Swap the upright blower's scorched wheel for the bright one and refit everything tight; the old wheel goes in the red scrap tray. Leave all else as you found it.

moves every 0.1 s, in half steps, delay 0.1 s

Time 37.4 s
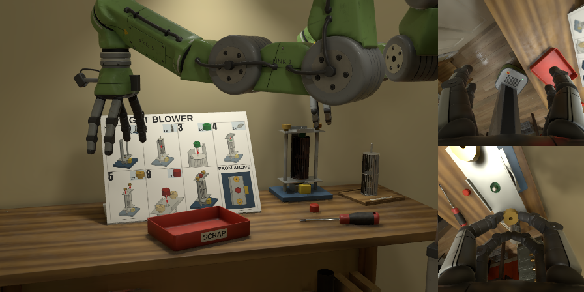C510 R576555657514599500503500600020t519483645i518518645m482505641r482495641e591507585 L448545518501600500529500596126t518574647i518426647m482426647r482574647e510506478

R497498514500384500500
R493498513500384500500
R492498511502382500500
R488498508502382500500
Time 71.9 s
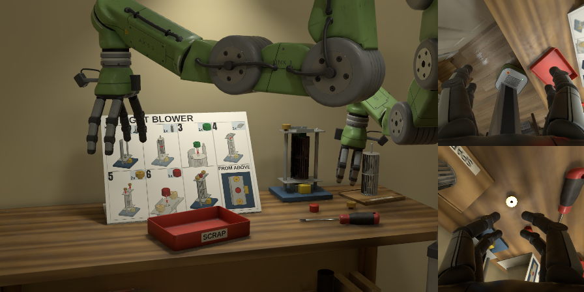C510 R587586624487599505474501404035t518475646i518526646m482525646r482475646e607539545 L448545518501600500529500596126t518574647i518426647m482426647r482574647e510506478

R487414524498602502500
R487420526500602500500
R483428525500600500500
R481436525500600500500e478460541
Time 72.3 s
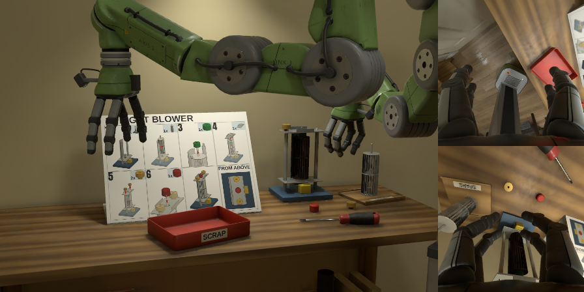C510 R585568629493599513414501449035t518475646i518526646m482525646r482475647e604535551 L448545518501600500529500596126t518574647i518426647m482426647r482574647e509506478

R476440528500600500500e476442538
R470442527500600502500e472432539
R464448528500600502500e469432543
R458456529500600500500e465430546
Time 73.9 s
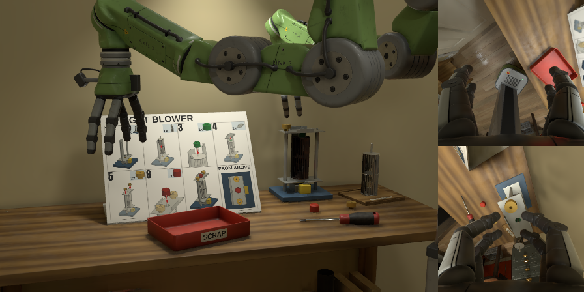C510 R553546651515599498511501599035t518475646i518526646m482525646r482475647e579499586 L448545518501600500529500596126t518574647i518426647m482426647r482574647e510506478

hold
hold
R500498498
hold
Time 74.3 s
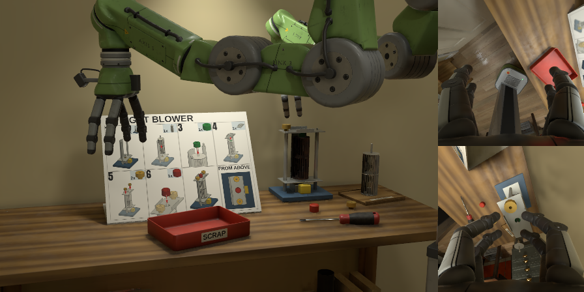C510 R553546651515599498511500599035t518475646i518526646m482525646r482475647e579500586 L448545518501600500529500596126t518574647i518426647m482426647r482574647e510506478

R503504496
R500516498
R498526500500498500500
R498528500
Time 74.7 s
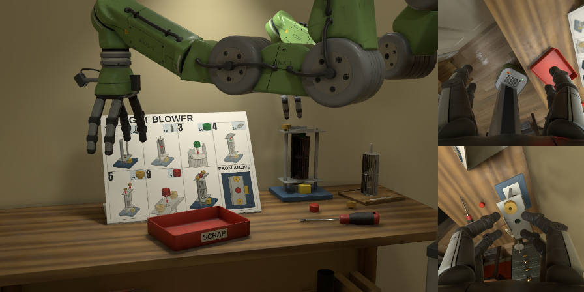C510 R553548651515599498511500599035t518475646i518526646m482525646r482475647e579501586 L448545518501600500529500596126t518574647i518426647m482426647r482574647e510506478

R500526498
R503522496
R503516494
hold
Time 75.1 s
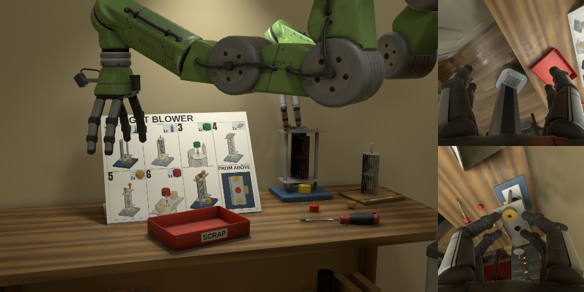C510 R552554651515599498510500599035t518475646i518526646m482525646r482475647e579505586 L448545518501600500529500596126t518574647i518426647m482426647r482574647e510506478

hold
hold
hold
Rt500505500i500495500m500496500r500506500
R501498496t500510500i500489500m500490500r500511500
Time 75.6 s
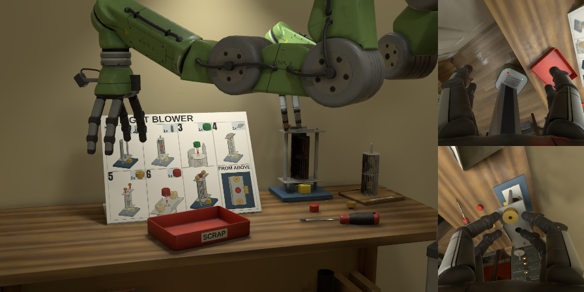C510 R552555651515599498510500599035t518475646i518526646m482525646r482475647e579506585 L448545518501600500529500596126t518574647i518426647m482426647r482574647e510506478

Rt500511500i500488500m500489500r500512500
Rt500503500i500494500m500491500r500505500
Rt500498500i500500499m500496501r500504500
Rt500507498i500490497m500495499r500507498
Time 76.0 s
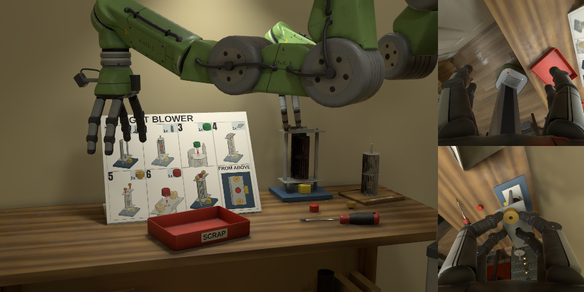C510 R552554651515599499510500599023t518481647i518520648m482515646r482486647e579506585 L448545518501600500529500596126t518574647i518426647m482426647r482574647e510506478

Rt500518493i500476490m500482491r500521490
R502498498500492500500t500527488i500464481m500470482r500531481
R504498503500450500500t500529485i500461477m500472481r500528481
R500498508500406500500i500461477m500474483r500526483
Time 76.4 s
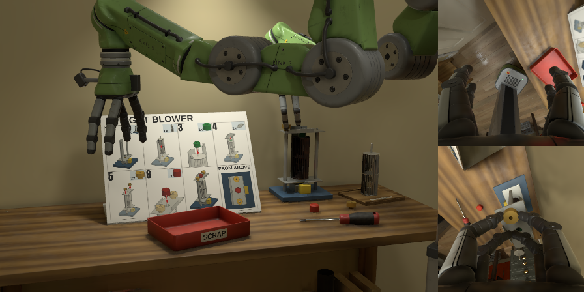C510 R552555651515599499508500600020t518482647i518518647m482506643r482496643e579506585 L448545518501600500529500596126t518574647i518426647m482426647r482574647e510506478

R498498512500388500500e507498485
R494498511500384500500
R492498509500382500500m500474484
R489496506500382500500
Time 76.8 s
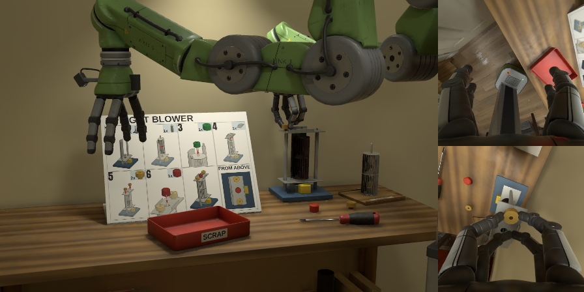C510 R551555655510599510427501568019t519483646i518518647m482506643r482496642e581507581 L448545518501600500529500596126t518574647i518426647m482426647r482574647e510506478

R487496504500382500500
R485498501500382500500
R486498497500382500500e511486498
R487498493500384500500
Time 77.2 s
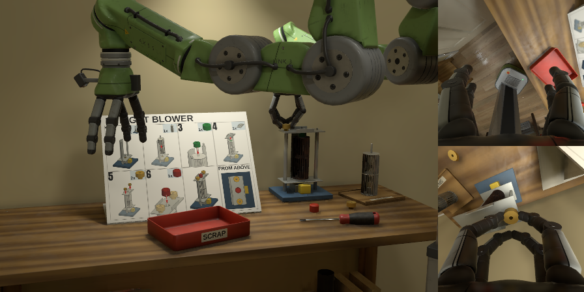C510 R548555656500599514400501496019t519483646i518518646m482506643r482496642e583507579 L448545518501600500529500596126t518574647i518426647m482426647r482574647e510506478

R488498489500384500500
R490496488500384500500
R493496484500382500500
R495496483500382500500
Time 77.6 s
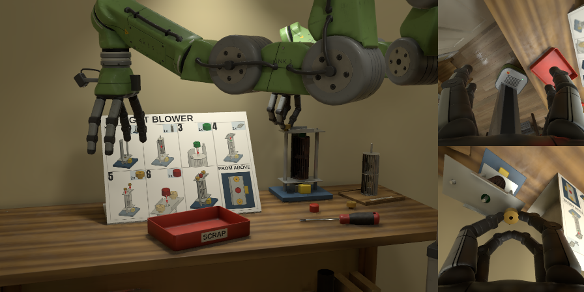C510 R545555654488599508449501414019t519483646i518518646m482506643r482496642e585502580 L448545518501600500529500596126t518574647i518426647m482426647r482574647e510506478

R498498481500382500500e497486518
R502496480500382500500e494490521
R506496481500382500500e492490521
R509498483500382500500e490488520
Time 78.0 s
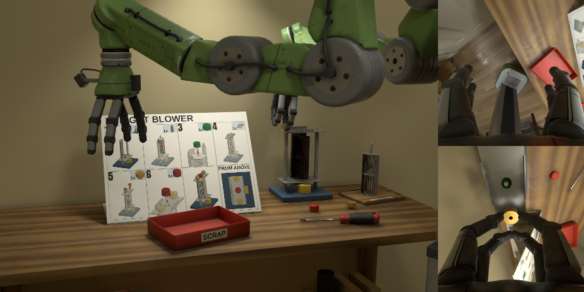C510 R544555651487599496535500406019t519483646i518518646m482506643r482496642e585500584 L448545518501600500529500596126t518574647i518426647m482426647r482574647e510506478

R511496484500382500500e488488520
R515496487500382500500e486486518
R516496491500384500500e485486513
R517496495500382500500e484490511
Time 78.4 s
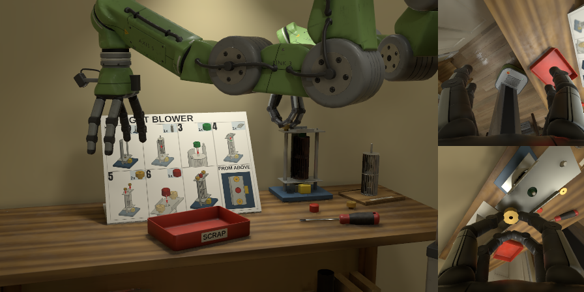C510 R546554648494599487591500458019t519483646i518518646m482506643r482496642e583498586 L448545518501600500529500596126t518574647i518426647m482426647r482574647e510506478

R517496497500382500500e485492505
R516496499502390500500e487494502
R510498500502432500500e492496500
R504496499500476498500e495498503
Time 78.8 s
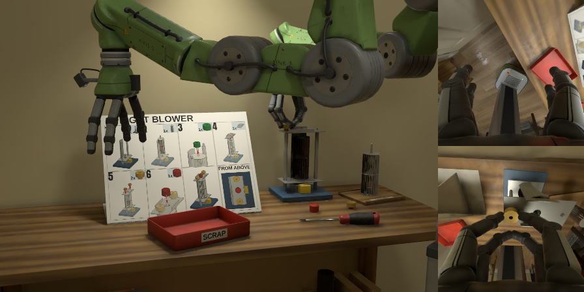C510 R549554648505599487591501542019t519483646i518518646m482506643r482496642e581496587 L448545518501600500529500596126t518574647i518426647m482426647r482574647e510506478

hold
hold
Rt500521490i500469485m500480488r500520488
Rt500508498i500489497m500493497r500507497
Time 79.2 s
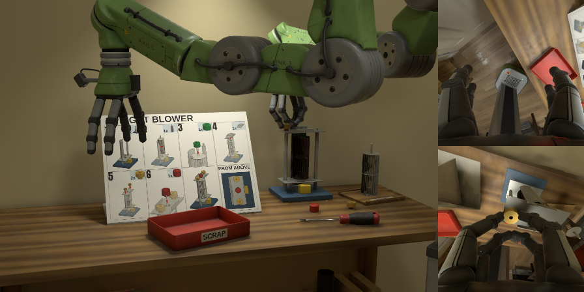C510 R550554648508599487586500552019t519483646i518518647m482506643r482496642e580496587 L448545518501600500529500596126t518574647i518426647m482426647r482574647e510506478

Rt500499500i500501500m500501500r500499500
R501498496500508500500t500499500i500501500r500499500
R497498493500550500500t500499500i500501500m500501500r500499500
R491498492502594502500t500499500i500502500m500501500r500498500
R487496495502614502500t500495499i500505499m500507500r500492500
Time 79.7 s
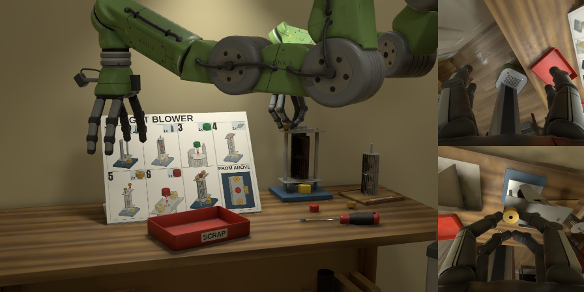C510 R549554648506599486593500537025t519480647i518521647m482508643r482494643e580497587 L448545518501600500529500596126t518574647i518426647m482426647r482574647e510506478

R486496497500616500500t500492499i500507499m500513502r500485502
R487494502500616500500t500495500i500504500m500514503r500485503
R489494506500618500500t500499500i500501500r500489503
R490496508500618500500m500506501r500494502
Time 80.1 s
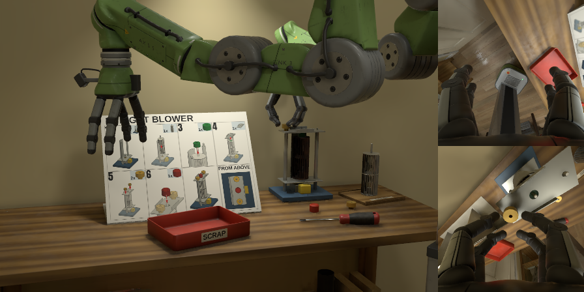C510 R546554648493599488588500453037t519473646i518526646m482519645r482481645e583505587 L448545518501600500529500596126t518574647i518426647m482426647r482574647e510506478

R492498511500618502500r500497501
R496498511500618502500r500498500
R500496512500616500500
R502498511500616500500r500499500
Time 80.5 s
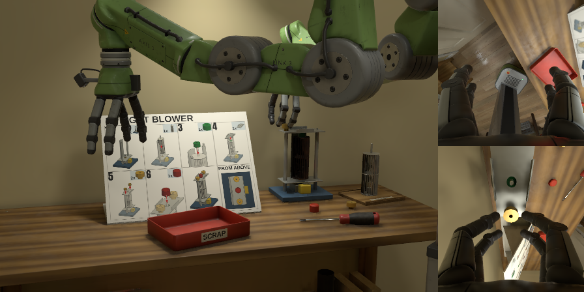C510 R544553652486599499507500400036t519474646i518526647m482525646r482475646e584516585 L448545518501600500529500596126t518574647i518426647m482426647r482574647e510506478

R504500511500618500500
R506498509500618500500
R511498508500618500500
R515498507500618500500
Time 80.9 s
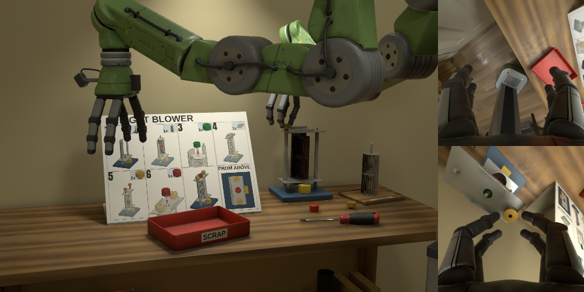C510 R545553655489599510435500424036t519474646i518526647m482525646r482475646e583520584 L448545518501600500529500596126t518574647i518426647m482426647r482574647e510506478

R515498505500616500500
R516498501500616500500
R517498495500618500500
R516498493500618500500
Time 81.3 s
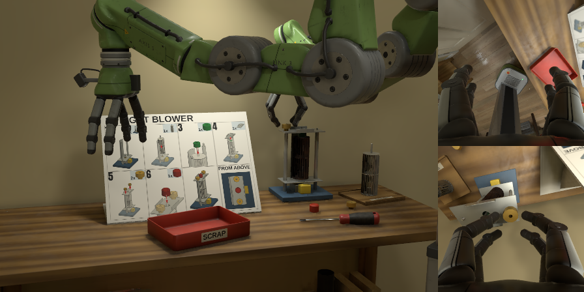C510 R549553656501599514400500503036t519474646i518526647m482525646r482475646e581521584 L448545518501600500529500596126t518574647i518426647m482426647r482574647e510506478

R514500490500616500500
R512498488500616500500
R509502483500618500500e492474509
R507502483500618500500e495464505
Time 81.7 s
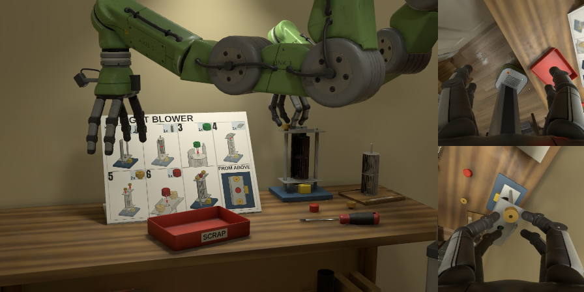C510 R552553654511599508440500580036t519474646i518526647m482525646r482475646e579519585 L448545518501600500529500596126t518574647i518426647m482426647r482574647e510506478

R505502483500608500500e499464506
R503500486500568500500e499478504
hold
hold
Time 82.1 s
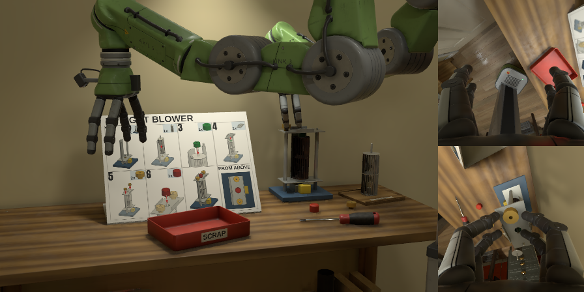C510 R552554651514599498509500600036t519474646i518526647m482525646r482475646e579512586 L448545518501600500529500596126t518574647i518426647m482426647r482574647e510506478

R502498498
Rt500502500i500497500m500498500r500502500
Rt500508500i500492500m500493500r500508500
Rt500512500i500488500m500489500r500512500
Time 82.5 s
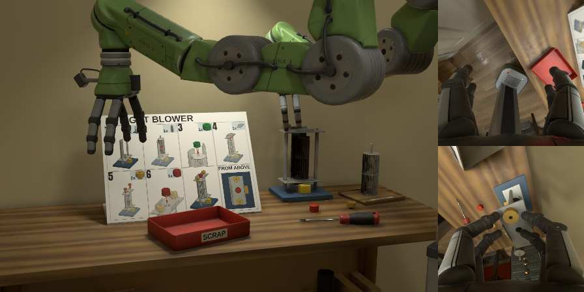C510 R552554651514599498510500599033t519475646i518524647m482524646r482476646e579512586 L448545518501600500529500596126t518574647i518426647m482426647r482574647e510506478

Rt500511500i500489500m500489500r500511500
R500498498500492500500t500506497i500490496m500492497r500508496
R502498502500452500500t500515492i500476488m500481490r500519490e500494492
R500498510500406500500t500524486i500463478m500472482r500528482
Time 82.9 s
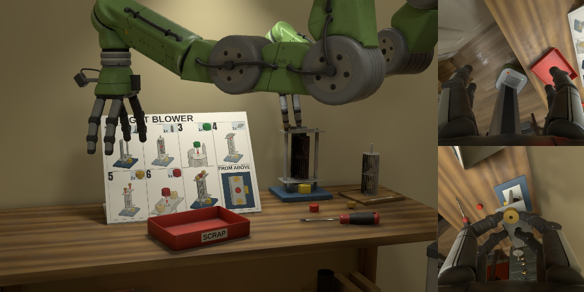C510 R552554651514599499503500600022t519482647i518519647m482512644r482489644e579512586 L448545517501600500529500596126t518574647i518426647m482426647r482574647e510506478

R496498511500386500500m500477486r500523486
R492496509502384500500t500527487i500462479m500478487r500522487
R491496506502382500500m500478488r500522488
R489496506500382500500
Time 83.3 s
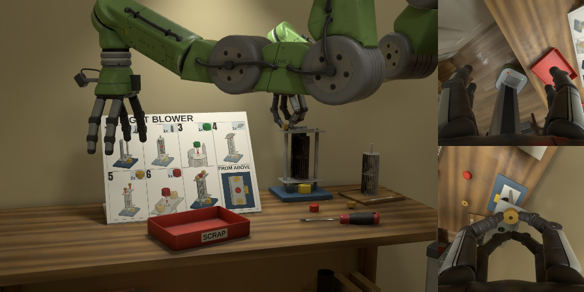C510 R551555655510599510427500568019t519483646i518518646m482505641r482495641e580513583 L448545518501600500529500596126t518574647i518426647m482426647r482574647e510506478

R487496502500382500500
R486496499500382500500
R485496495500384500500
R487496491500384500500
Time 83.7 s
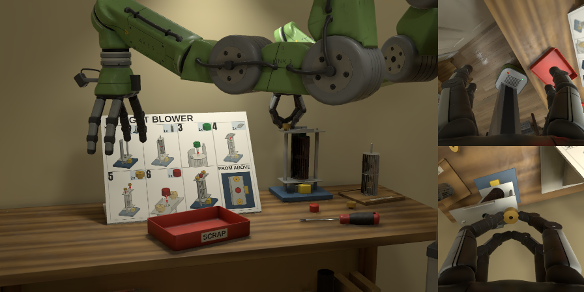C510 R548555656498599514401501485019t519483646i518518646m482505641r482495641e582514581 L448545518501600500529500596126t518574647i518426647m482426647r482574647e510506478

R488496489500382500500
R490496486500382500500
R493496484500384500500
R495496483500384500500
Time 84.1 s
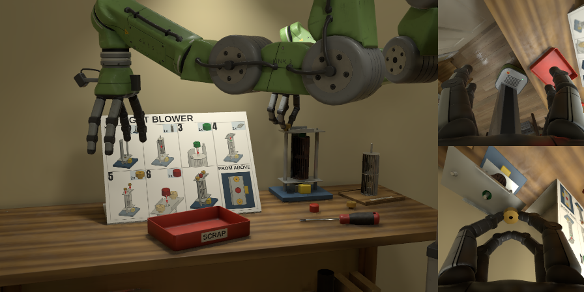C510 R544554654487599506459501409019t519483646i518518646m482505641r482495641e585511582 L448545518501600500529500596126t518574647i518426647m482426647r482574647e510506478

R499496482500382500500
R504496480500382500500e495456513
R506496481500382500500
R509496483500382500500
